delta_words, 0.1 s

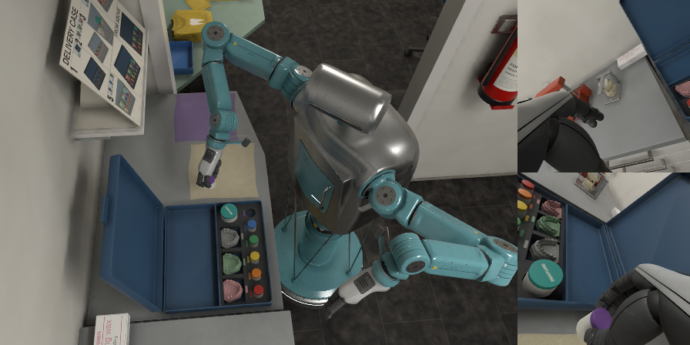R -110 1342 826, 0 100 0, -54 0 -84, 22, tips 16 28 124, 21 66 125, 4 65 125. L 255 1115 355, 0 100 0, 88 0 48, 96, tips 15 12 123, 21 -106 124, 4 -106 125. Base. Camera 1454, 3 84 54, 100 -4 0

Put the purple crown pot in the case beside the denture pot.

R right 34 up 4 near 16 ccw 7 close 15t502517495i499488497m500494498 L right 0 B500500500
